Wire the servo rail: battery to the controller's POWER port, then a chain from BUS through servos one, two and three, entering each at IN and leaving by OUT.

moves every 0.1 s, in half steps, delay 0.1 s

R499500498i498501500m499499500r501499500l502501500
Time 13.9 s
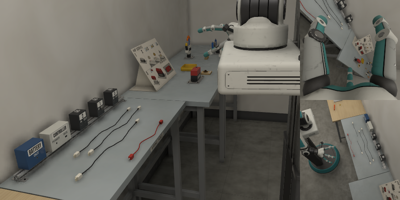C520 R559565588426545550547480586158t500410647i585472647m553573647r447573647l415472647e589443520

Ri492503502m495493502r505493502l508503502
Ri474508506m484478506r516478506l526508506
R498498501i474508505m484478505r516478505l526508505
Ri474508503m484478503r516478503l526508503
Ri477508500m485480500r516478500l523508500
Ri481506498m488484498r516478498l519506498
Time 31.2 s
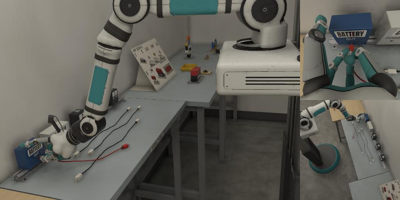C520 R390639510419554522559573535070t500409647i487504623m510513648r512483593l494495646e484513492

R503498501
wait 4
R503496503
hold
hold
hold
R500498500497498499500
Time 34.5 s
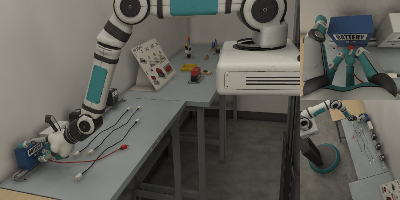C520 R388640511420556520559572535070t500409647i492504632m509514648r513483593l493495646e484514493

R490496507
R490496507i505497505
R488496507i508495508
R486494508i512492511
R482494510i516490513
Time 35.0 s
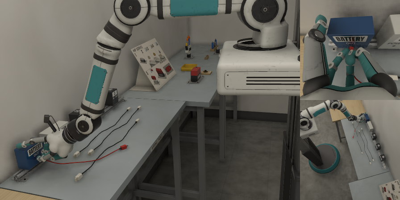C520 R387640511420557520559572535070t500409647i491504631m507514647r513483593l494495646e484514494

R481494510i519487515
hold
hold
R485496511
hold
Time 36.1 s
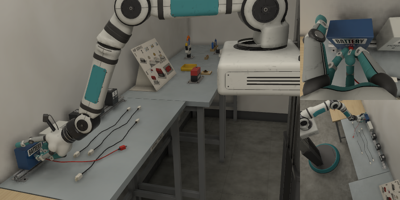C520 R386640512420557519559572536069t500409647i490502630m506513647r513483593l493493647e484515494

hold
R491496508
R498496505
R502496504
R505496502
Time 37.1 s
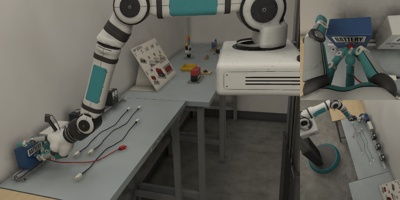C520 R387640512419556520559573535068t500409647i494500635m508512647r513483593l494491647e484514494

Ri501506501
Ri501507501
Ri503506502m493490494l510509493
Ri495504491m503505500l492497500
Ri494503491m505507500l490495501
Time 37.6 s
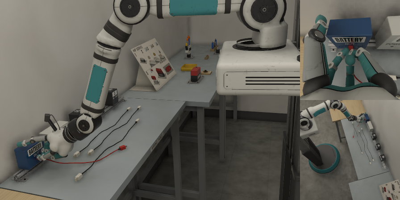C520 R387639512419556520559573535070t500409647i493504634m508514648r513483593l493494647e484514494

Ri495502492m507509500l490495501
Rm504504500l489497501
Rm500499499l495501500
Rm499496499l498504500
Ri499500499
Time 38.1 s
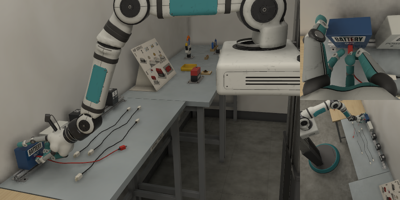C520 R387640512419556520559573535075t500409647i488507625m513520647r513483593l480490647e484514494

hold
hold
Rl500501500
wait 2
R513482499
R524466496m500499500
R536458498500508500500
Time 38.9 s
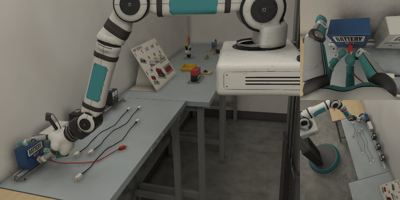C520 R389637512419556520559573535073t500409647i488507625m512517647r513483593l481494647e484512494

R544464501500516500500
R545474505501526497500
R546486511501534497500
R545492514501538497500
R543496514501538497500
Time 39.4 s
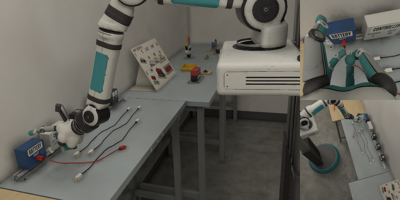C520 R400631514426557536566572522073t500409647i488507625m512516647r513483593l481494647e486501489

R540496513501540497500
R541498515501540497500
R539500516501538497500
R539500516501538497500
R539502516501540497500
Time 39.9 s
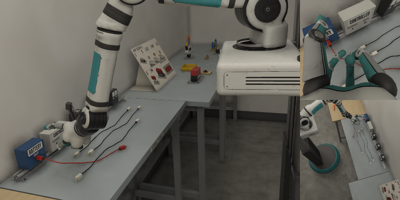C520 R411630518445558560571570497073t500409647i488507625m512516647r513483593l481494647e486500482

R537502517501540497500
R537502517501538497500
R537502517501538497500
R537504517501538497500
R537506517501538497500
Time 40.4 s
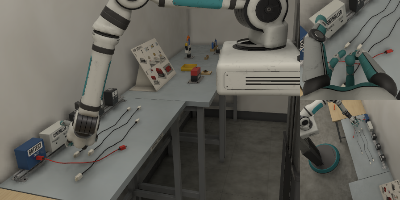C520 R422631523471559576567569473073t500409647i488507625m512516647r513483593l481494647e485502478

R536506518501538497500
R536506519501538497500
R536506519501538497500
R536506519501538497500
R537508521501538497500
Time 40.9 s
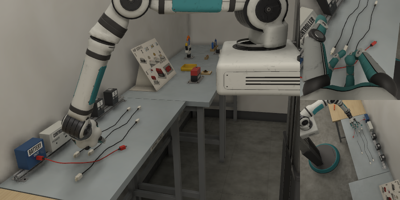C520 R432634528501558581555568451073t500409647i488507625m512516647r513483593l481494647e484508479

R537508521501538497500
R537510521501538497500
R537512521501538497500
R540514522499538498500
R540516522499536498500
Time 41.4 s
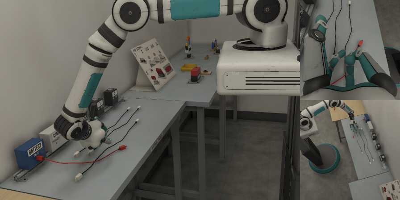C520 R443637534531557576536567435073t500409647i488507625m512516647r513483593l481494647e483517484

R538520523501536497500
R537524521501534497500
R532526519501526497500
R524526516499518498500
R515516509
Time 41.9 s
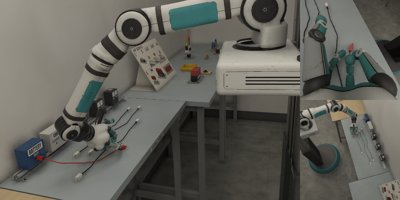C520 R452643539553556564517567428073t500409647i488507625m512516647r513483593l481494647e484528491

hold
hold
hold
R504506505
R508512509
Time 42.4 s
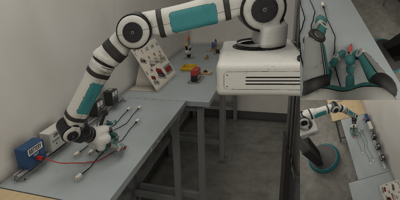C520 R453645539554556563515567427073t500409647i488507625m512516647r513483593l481494647e484531493

R509514511
R508512509
R507514506
R504514505
R503508503
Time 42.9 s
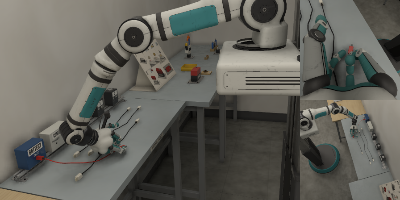C520 R455649541554556563515567427073t500409647i488507625m512516647r513483593l481494647e485534494

hold
hold
Rm495494500l508503500
hold
hold
Rl503501499
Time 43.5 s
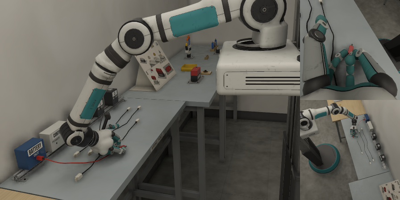C520 R455650541554556563515567427069t500409647i488507625m509512647r513483593l486496648e485536494

Rm497496499l503501498
Rm495494498l505501497
Rm494493497l506502497
Rm493493496l507503496
Rm492493494l507504496
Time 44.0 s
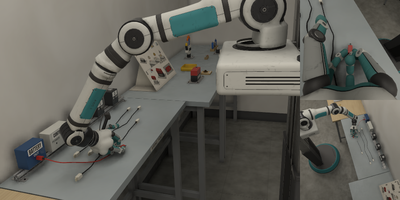C520 R455650541554556563515567427067t500409647i488507625m508510648r513483593l488495647e485536494

Rm492494493l508505495
hold
hold
Rm499501500l515506493
Rm498502500l516507492
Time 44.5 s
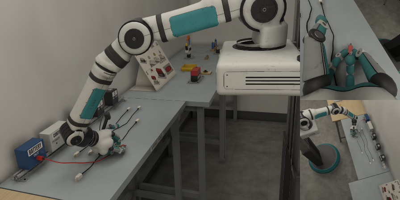C520 R455650541554556563515567427067t500409647i488507625m508510646r513483593l488495647e485536494

hold
Rm492496497
Rm488491494l510505494
Rm488489494
hold
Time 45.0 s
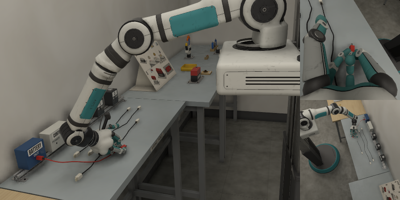C520 R455650541554556563515567427072t500409647i488507625m511516650r513483593l497496644e485536494

hold
hold
R502484499501494502500
R498468496501488502500
R494464496501478502500
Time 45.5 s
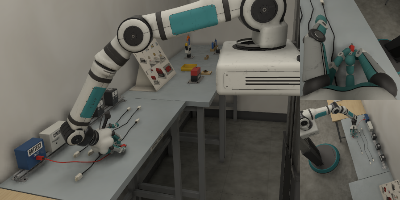C520 R455648541552556564517567428071t500409647i488507625m509516650r513483593l497495645e485534493

R492472497501470502500
R490476496501464502500
R487478495501464502500
R484482494499464503500
R481484495499464503500
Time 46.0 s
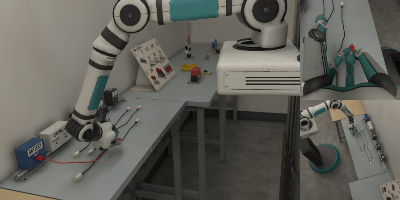C520 R451641540530556577537568436071t500409647i488507625m508516650r513483593l497495645e483519489

R479484496499464503500
R478486494499464503500
R476486495501464502500
R474488496502466504500
R474490496500466504500
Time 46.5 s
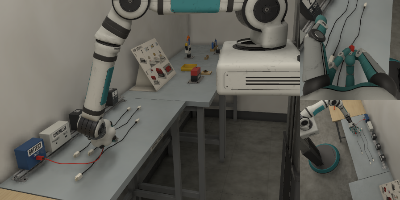C520 R443638538501557582555568452071t500409647i488507625m508516650r513483593l497495645e484510486

R472490496499464503500
R473490498499464503500
R473492498499464503500
R471494497499464503500
R470494495500464504500
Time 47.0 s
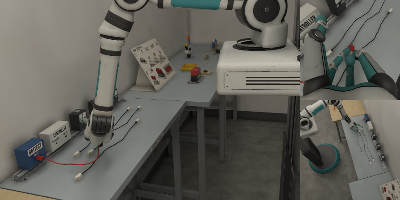C520 R434636537473557577566569472071t500409647i488507625m508516650r513483593l497495645e485504486

R469494498500464504500
R468496501499464503500
R467498499499464503500
R467498499499464503500
R466498501499464503500
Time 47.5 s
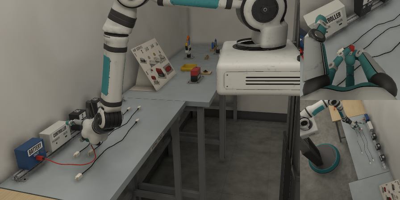C520 R424635535448557564570571495071t500409647i488507625m508516650r513483593l497495645e486502492

R464500502500464504500
R464502502500462504500
R465504504499462503500
R464506507499464503500
R462508507499464503500
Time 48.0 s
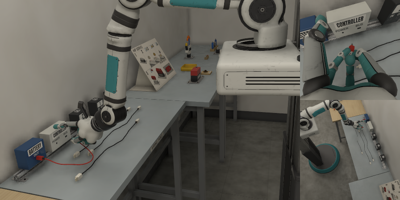C520 R413636535428555542567572519071t500409647i488507625m508516650r513483593l497495645e487504501

R465510508499466503500
R468510511500470504500
R476508510499478503500
R484506509498486501500
R493502505
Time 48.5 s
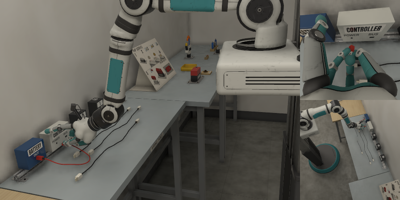C520 R404639536419554522558573535071t500409647i488507625m508516650r513483593l497495645e488510510

hold
R502498499501498502500
hold
R501498502
hold
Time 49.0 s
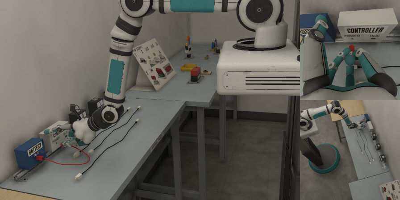C520 R403640536418554520557574536071t500409647i488507625m508516650r513483593l497495645e489511512

hold
hold
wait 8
R496496506500494500500
R491494510499490498500
R491494510499488498500
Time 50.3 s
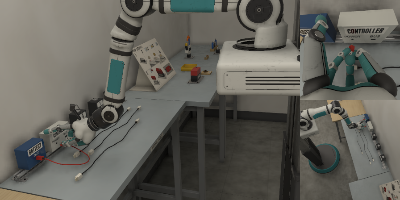C520 R402640537418554519556574537071t500409647i488507625m508516650r513483593l497495645e489511512

R492496508498488501500
hold
R501496502500498500500
hold
hold
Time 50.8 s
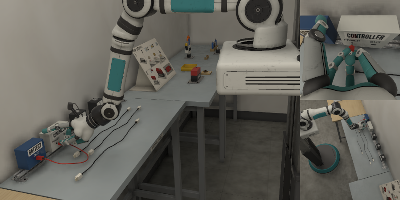C520 R400639538417554512554574541071t500409647i488507625m508516650r513483593l497495645e490511515

hold
hold
R503498501
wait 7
R501500502502498506500
R499502503504494509500
R499502503
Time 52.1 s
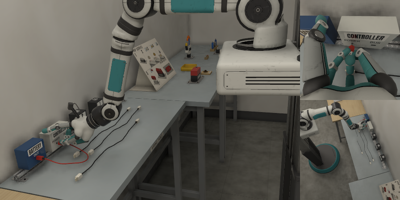C520 R400639538415552512552574542071t500409647i488507625m508517650r513483593l497495645e490512516

R499500503
R496498502
R494498502
R495496504
R495496504
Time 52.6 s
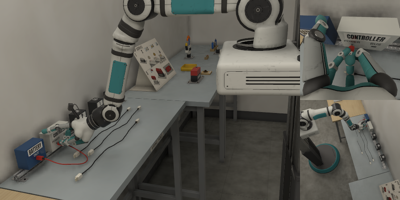C520 R399640539415551511550575544071t500409647i488507625m506517650r513483593l498495644e490514516

R495496504
hold
hold
R496498502498506496500
R496496500496514491500
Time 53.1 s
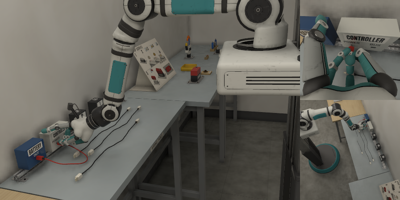C520 R399640539415551511551575543071t500409647i488507625m505517650r513483593l498494644e490514517

R496496500495518487500
R496496502495516487500
R498498501497510493500
R499498503
R501500502499502498500l506509495
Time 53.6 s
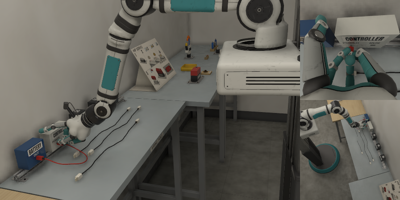C520 R398639539421559519561571534071t500409647i488507625m505517649r513483593l499493644e489510512

Rm495488494
Rl505510495
hold
Ri507495510
hold
hold
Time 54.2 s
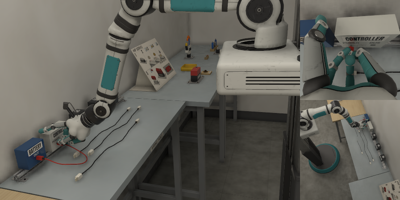C520 R398639539422559519562571534071t500409647i491504630m505517649r513483593l499493644e489510512

hold
hold
hold
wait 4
R498500505
R494500507
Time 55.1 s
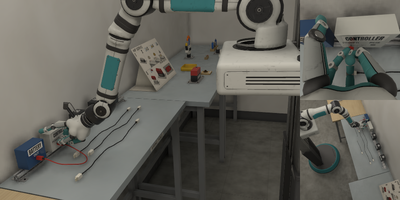C520 R398639539422559519562571534071t500409647i491504632m505517649r513483593l498493644e489510512

R492500506
R490500507i505497504
R489500509i509494508
R487498510i513492511
R487498510i518489515
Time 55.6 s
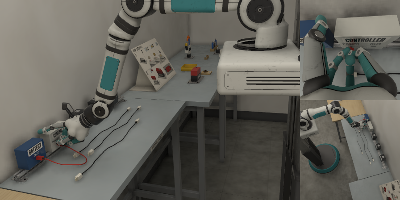C520 R397640539422560519562571534071t500409647i490504630m504517649r513483593l498493644e489511512

R485498511i519488515
hold
hold
R487496514
R487496516
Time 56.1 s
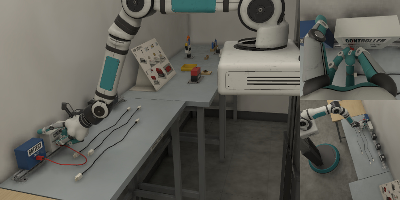C520 R397640539422560519563570534071t500409647i490503629m504517649r513483593l498493644e489512512

R485496515
R484498513
hold
R489498511
hold
hold
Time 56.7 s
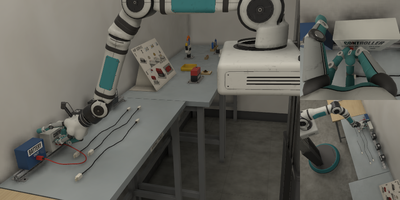C520 R396639540422560518562571534070t500409647i490502629m504516649r513483593l498492644e489512513

R494498507
R498498505
R503498503
R508498503
R510496502
R509496501i507501508
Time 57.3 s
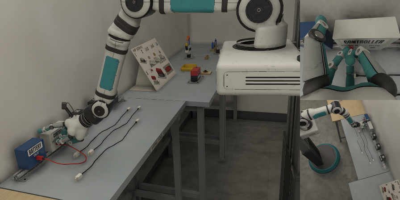C520 R396640540422560519562571534070t500409647i492501631m506515649r513483593l498491644e489511513

R507496501i507502508
R505498502i507502507
Ri505499505
Ri507497506
Ri497499494m507501499l493499501
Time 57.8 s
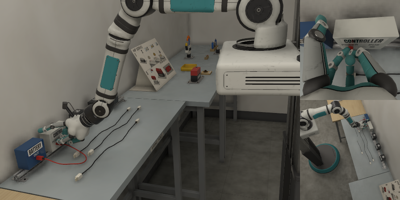C520 R397639540422559519562571534070t500409647i492504633m506516650r513483593l498493645e489511513

Ri496499493m515503500l489497501
Rm517502499l489497501
Rm507503498l489496500
Rm496500498l490499501
Rm492500499l494502502
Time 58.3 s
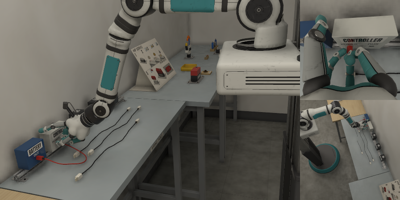C520 R397639540422559519562571534077t500409647i489503626m520517647r513483593l485489645e489511513

Rl497504502
Rm496499500
Rl500502500
hold
Rl500501500
hold
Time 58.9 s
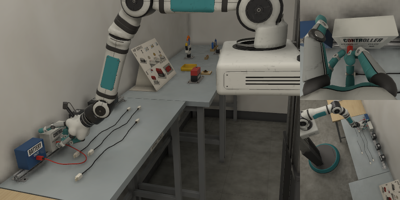C520 R397639540422559519562571534073t500409647i489503626m512517647r513483593l480493647e489511513

hold
R512482497
R523466497
R529462496504500494500
R529466496507498486500
R525476498512496477500
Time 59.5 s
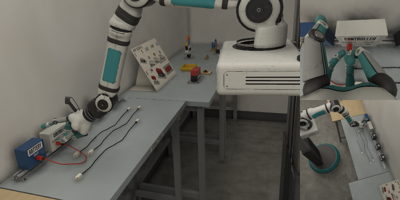C520 R402633539424561520564568535073t500409647i489503626m512517647r513483593l480493647e490504512

R522486501516494471500
R520492502515490468500
R520494502513486469500
R519496503510482472500
R516496502508478473500
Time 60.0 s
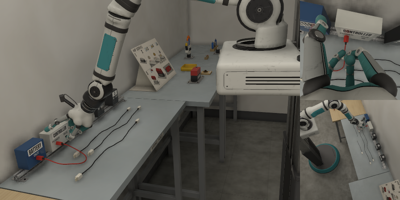C520 R408631540440577523575544550073t500409647i489503626m512517647r513483593l480494647e492494510

R514496503509476475500
R515498505510474476500
R515500505509472479500
R513498505507472480500
R513498505507472480500
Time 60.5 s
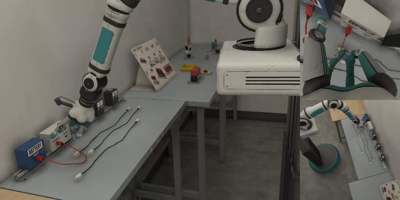C520 R412632540453587517568522570073t500409647i489503626m512517647r513483593l480494647e493492511

R512500503507470480500
R512500503505470481500
R512502503502470480500
R513502505500470480500
R515502505497470482500
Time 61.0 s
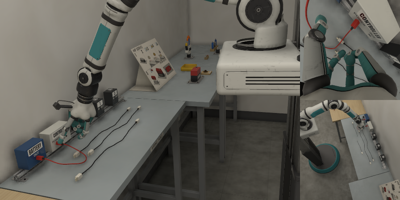C520 R415632541467594510548507588073t500409647i489503626m512517647r513483593l480494647e494492512

R518502506490472482500
R518504507484474483500
R518506507477476486500
R518506507473478492500
R518508506469480498500
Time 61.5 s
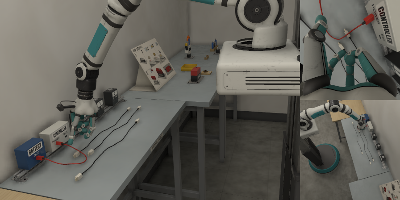C520 R420634542481598491526514596073t500409647i489503626m512517647r513483593l480494647e494497518

R518508506468482502500
R518508506468482507500
R516508506470482511500
R516510506471484512500
R515510505470486517500
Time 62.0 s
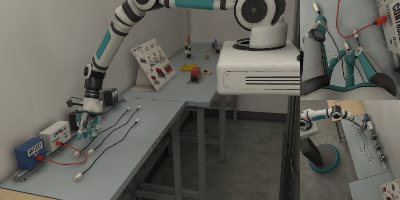C520 R424637543481590460508542591073t500409647i489503626m512517647r513483593l480494647e497507528

R515510505472486521500
R514512503474486522500
R514512503476488525500
R514514503477490527500
R512516502478492529500
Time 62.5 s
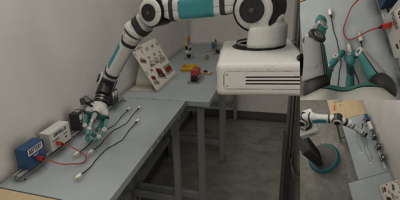C520 R427640543471572437486562577073t500409647i489503626m512517647r513483593l480494647e502522537

R510518498481492527500
R507522497486494523500
R505522496490496517500
R505512496496498510500
R504502498
